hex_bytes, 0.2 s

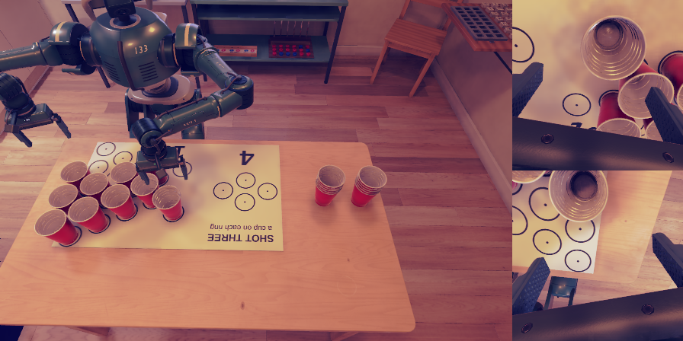R -683 724 649, 0 100 0, -94 0 -33, 110. L -281 768 522, 0 100 0, -99 0 -17, 110. Base. Camera 975, 1 81 58, 100 -1 0

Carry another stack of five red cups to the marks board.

80080080080080080000071573274F7FE7FB8E1000800800800
